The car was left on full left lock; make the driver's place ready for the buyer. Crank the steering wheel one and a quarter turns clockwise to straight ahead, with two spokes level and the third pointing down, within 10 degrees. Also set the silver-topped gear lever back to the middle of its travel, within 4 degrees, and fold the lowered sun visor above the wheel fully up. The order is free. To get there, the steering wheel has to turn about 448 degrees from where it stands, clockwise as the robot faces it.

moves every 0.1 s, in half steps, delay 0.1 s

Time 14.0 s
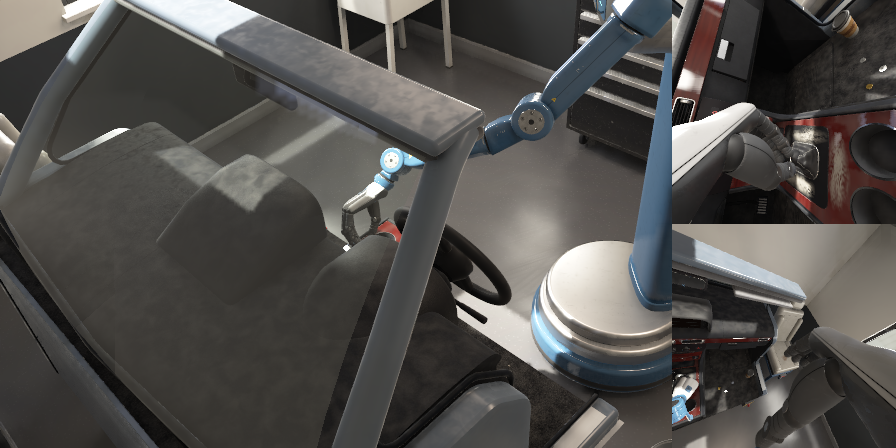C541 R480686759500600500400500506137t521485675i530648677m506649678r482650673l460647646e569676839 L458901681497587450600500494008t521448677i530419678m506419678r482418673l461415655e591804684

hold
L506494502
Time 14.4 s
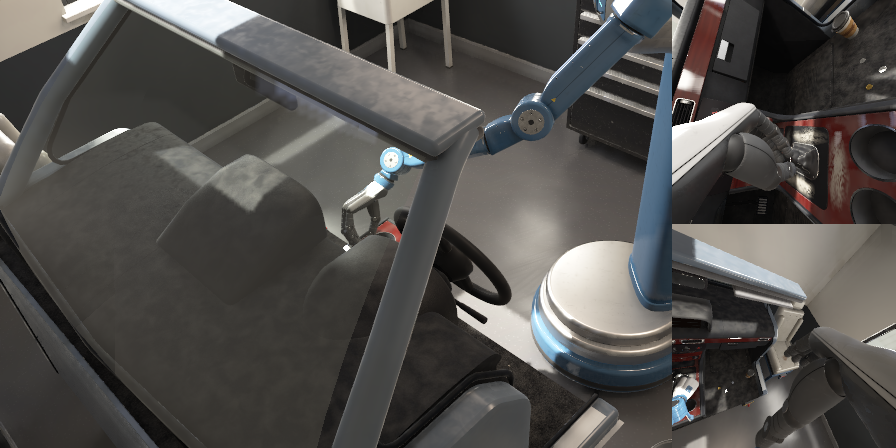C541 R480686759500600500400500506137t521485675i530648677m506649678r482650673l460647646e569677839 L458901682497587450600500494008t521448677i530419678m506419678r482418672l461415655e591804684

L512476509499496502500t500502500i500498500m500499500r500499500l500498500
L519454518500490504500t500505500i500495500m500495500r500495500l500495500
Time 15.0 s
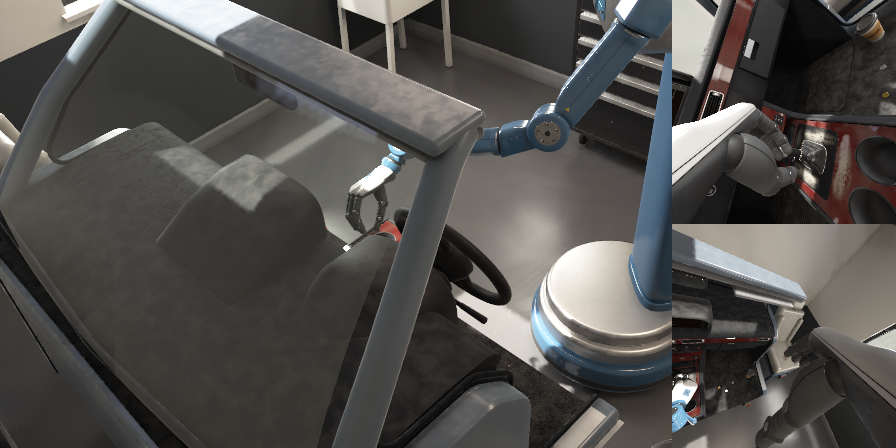C541 R480686759501600500400501506137t521485675i530648677m506649678r482650673l460647646e569676839 L465886685495588452599511509027t521457677i530409678m506409678r482408672l461405655e602812681

L576420473505450532500t500512500i500489500m500489500r500489500l500489500e547524466
L580428463506450536500t500512500i500489500m500489500r500489500l500489500e545522464
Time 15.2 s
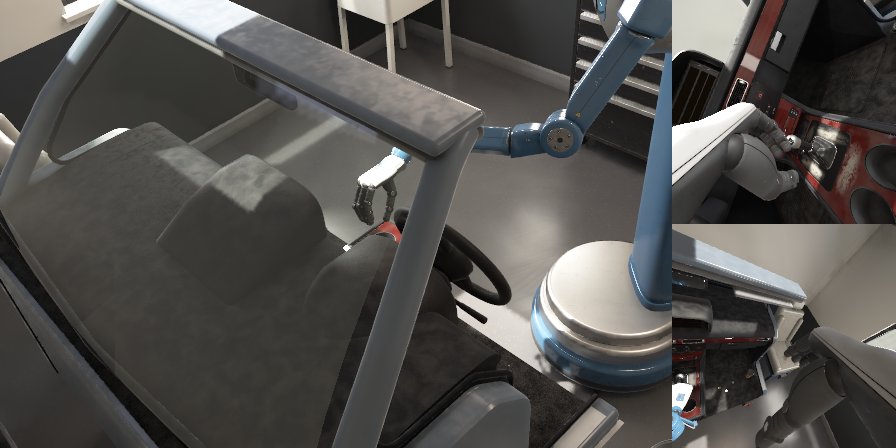C541 R480686759500600500400500506137t521485675i530648677m506649678r482650673l460647646e569676839 L473878684492589454594522526042t521465677i530402678m506402678r482401672l461398655e610817678

L581438455508452537500t500511500i500489500m500489500r500489500l500489500e555526478
L585444450508452537500t500508500e564528494
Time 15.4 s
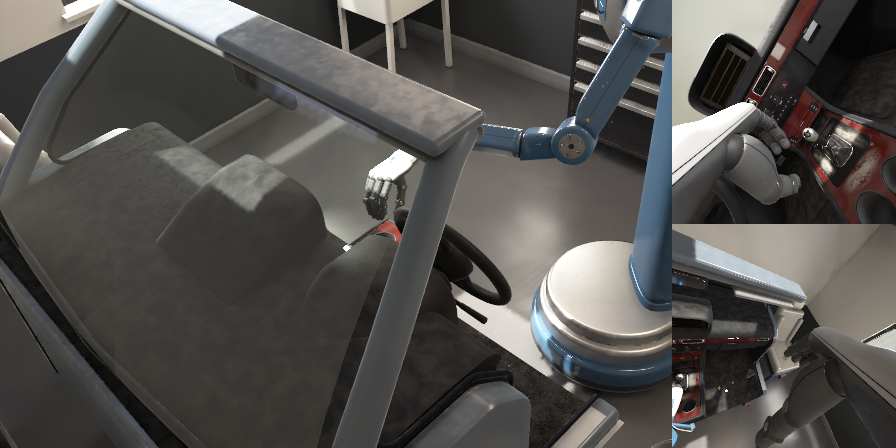C541 R480686759500600500400500506137t521485675i530648677m506649678r482650673l460647646e569676839 L481871680487589456584534542056t521472677i530395678m506395678r482394673l460391655e617820673

L585446442507454539500i500496500e566526495
L587450438508458541500
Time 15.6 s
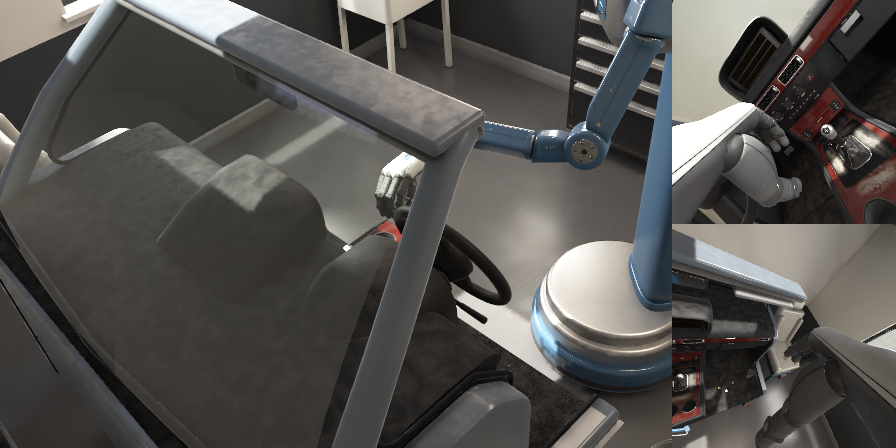C541 R480686758501600500400501506137t521485675i530648677m506649678r482650673l460647646e569677839 L489865675481589458571542557066t521477677i530390678m506390678r482389672l460386655e625824671

L587456432509462540500
L586458429509464540500
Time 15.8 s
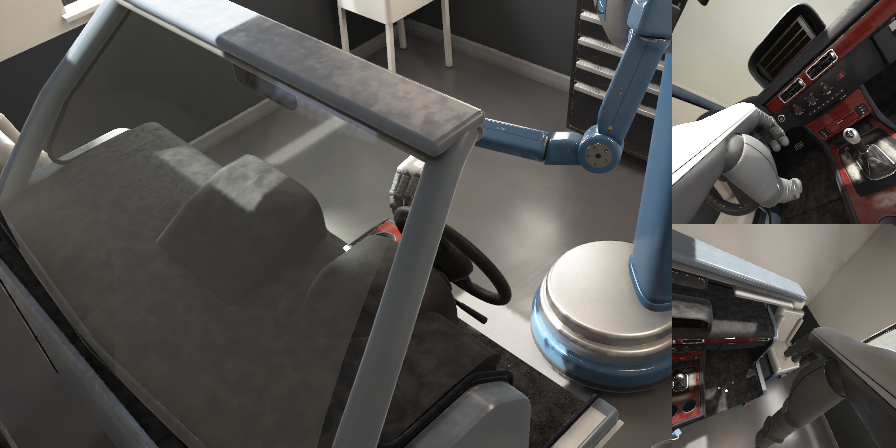C541 R480686759501600500400501506137t521485675i530648677m506649678r482650673l460647646e569677839 L497860669473587459555549567068t521478677i530389678m506389678r482388672l460386655e634827669

L585462427507466539500
L585464427507468539500e569508481
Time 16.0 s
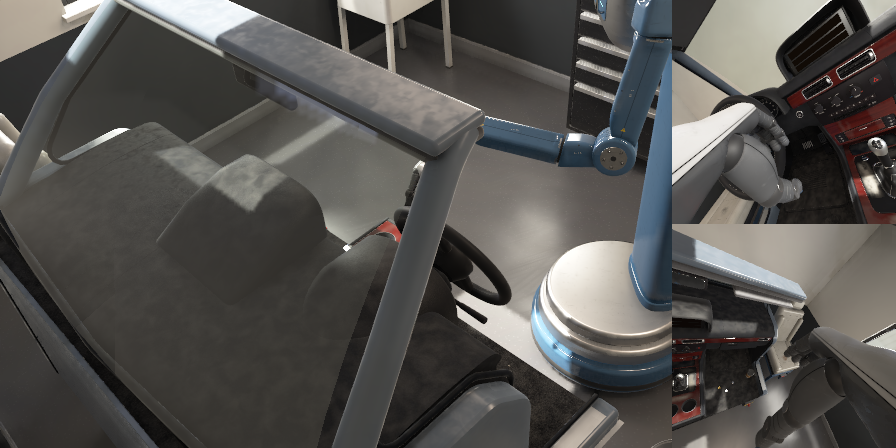C541 R480686759500600500400500506137t521485675i530648677m506649678r482650673l460647646e569677839 L505856662465584459539553575068t521478677i530389678m506389678r482388672l460385655e643829667

L583466424507470539500
L580468421509472540500
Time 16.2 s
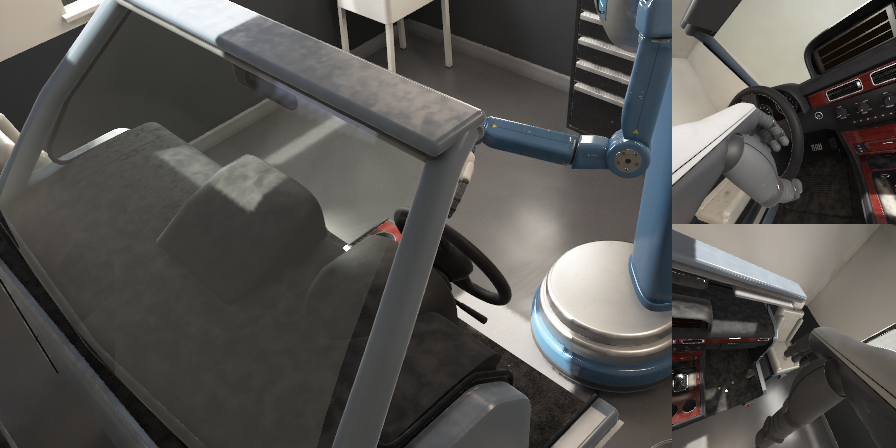C541 R480686759500600500400500506137t521485675i530648677m506649678r482650673l460647646e569677839 L513852654458581458524554581068t521478677i530389678m506389678r482388672l460385655e652830665

L581472419510476538500
L579472418508478537500e570498477
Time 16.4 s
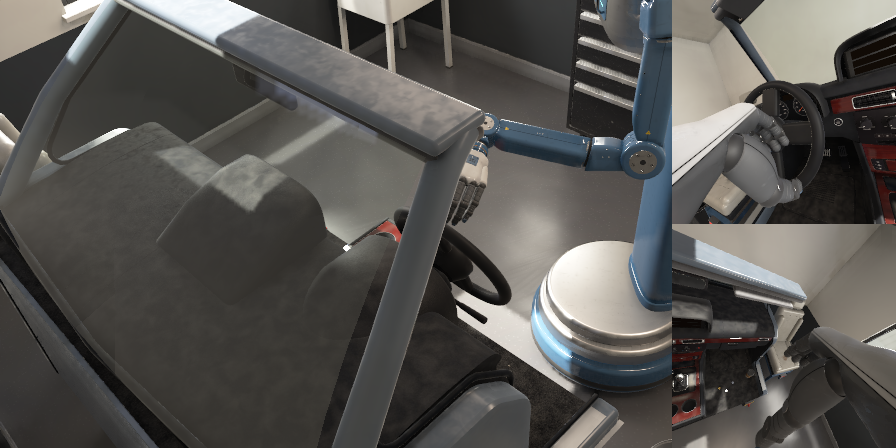C541 R480686758500600500400500506137t521485675i530648677m506649678r482650673l460647646e569677839 L519849648452577458512553584068t521478677i530389678m506389678r482388672l460385655e661830663

L579474418508478535500e567494476
L575476417508478535500e563492479
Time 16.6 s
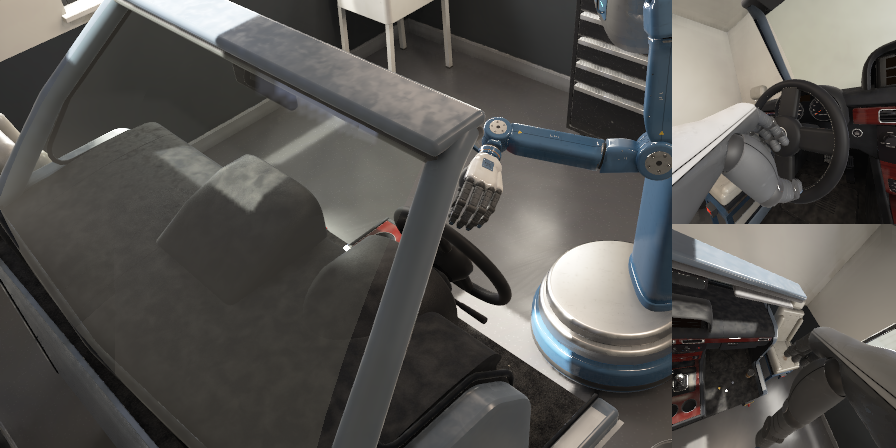C541 R480686759500600500400500506137t521485675i530648677m506649678r482650673l460647646e569677839 L528846637444571457496550587068t521478677i530389678m506389678r482388672l460385655e670830660

L574478414508480535500e563490481
L573478412508482535500e562490482
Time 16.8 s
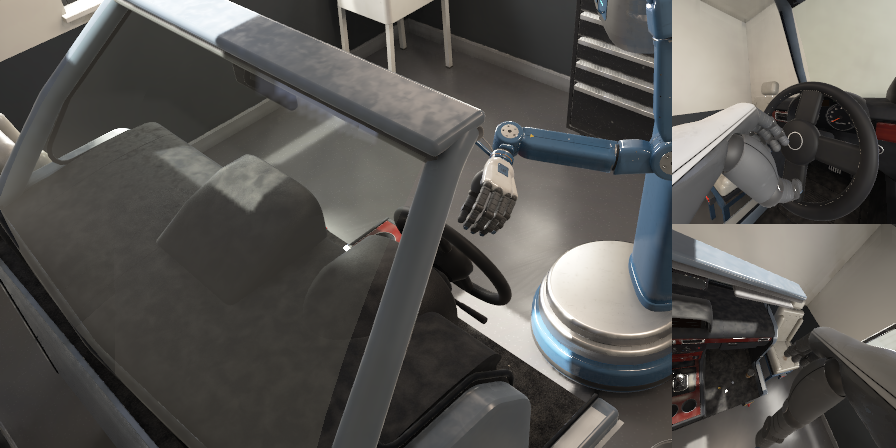C541 R480686759500600500400500506137t521485675i530648677m506649678r482650673l460647646e569677839 L534844631440567456487546588068t521478677i530389678m506389678r482388672l460385655e677829657

L569480410509482533500e558488481
L566482409510482531500e553486483
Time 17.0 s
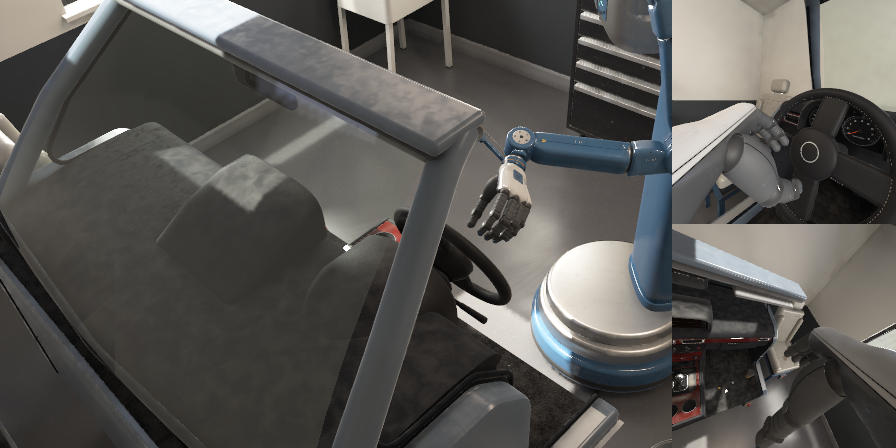C541 R480686758500600500400500506137t521485675i530648677m506649678r482650673l460647646e569677839 L542841619433559455474538589068t521478677i530389678m506389678r482388672l460385655e685827655

L563484406508484531500e549484484
L559488404509486529500e545484482
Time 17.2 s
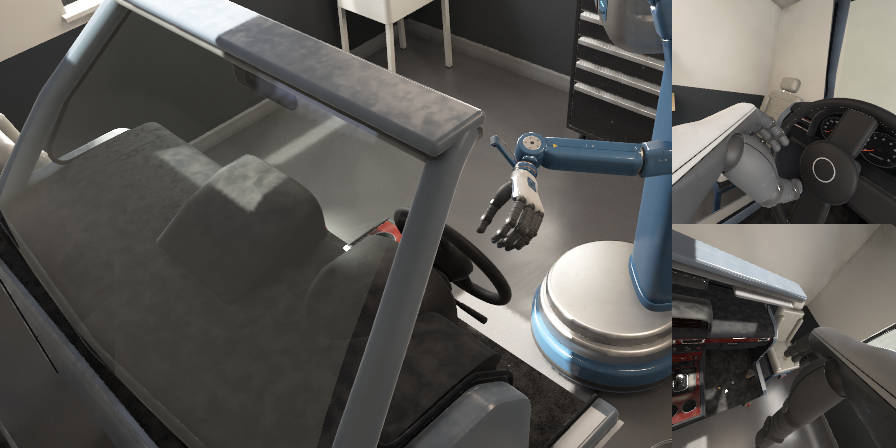C541 R480686758500600500400500506137t521485675i530648677m506649678r482650673l460647646e569677839 L548839609429554454466531589068t521478677i530389678m506389678r482388672l460385655e692826652

L551490402509486529500e535484481
L544494399509486527500e523486483
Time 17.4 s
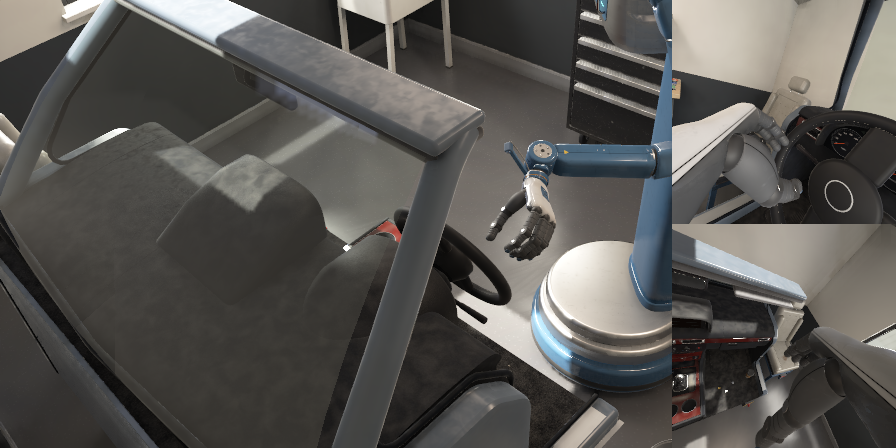C541 R480686758500600500400500506137t521485675i530648677m506649678r482650673l460647646e569677839 L553838599426548453459524588068t521478677i530389678m506389678r482388672l460385655e698823650

L532500403508488524500e508492484
L516504410508490520500e494496483
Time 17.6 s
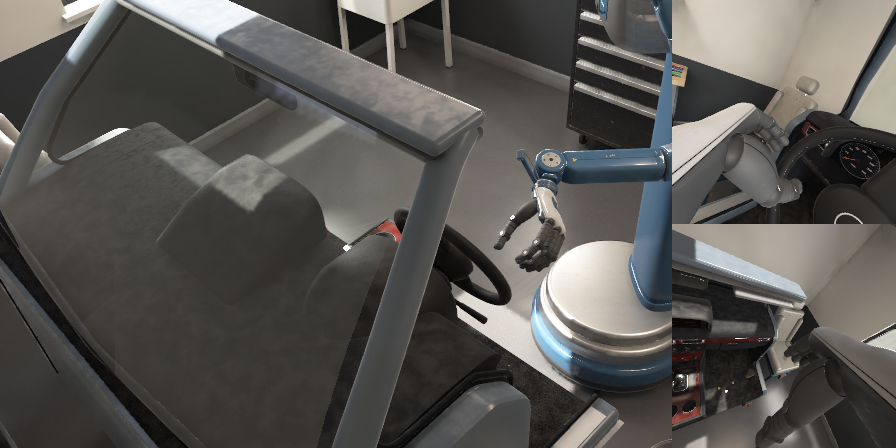C541 R480686758500600500400500506137t521485675i530648677m506649678r482650673l460647646e569677839 L556838591424543452455518587068t521478677i530389678m506389678r482388672l460385655e702821648

L500506430505492515500e478502483
L491504450503494510500e471504487
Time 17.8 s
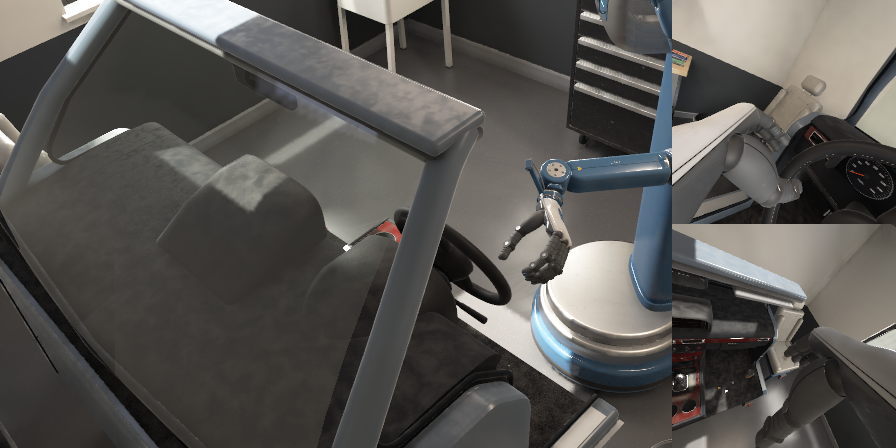C541 R480686758500600500400500506137t521485675i530648677m506649678r482650673l460647646e569677839 L558838581422539451451511586068t521478677i530389678m506389678r482388672l460385655e703821646

L493504474
hold
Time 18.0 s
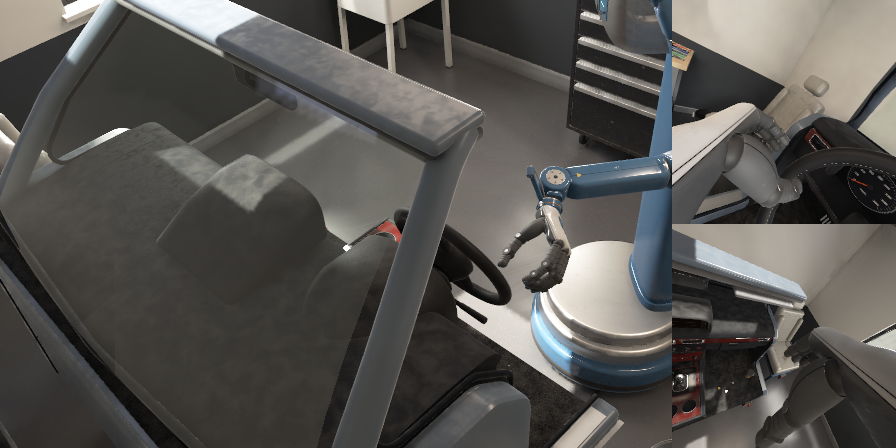C541 R480686758500600500400500506137t521485675i530648677m506649678r482650673l460647646e569677839 L556839574421536450449508586068t521478677i530389678m506389678r482388672l460385655e701821644

hold
hold
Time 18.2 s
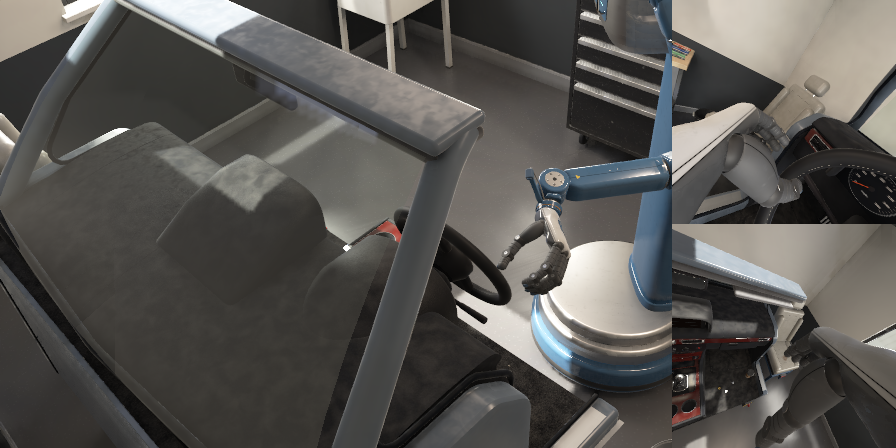C541 R479686758500600500400500506137t521485675i530648677m506649678r482650673l460647646e569677839 L556839574422536450449508585068t521478677i530389678m506389678r482388672l460385655e700821644

L503496503
hold
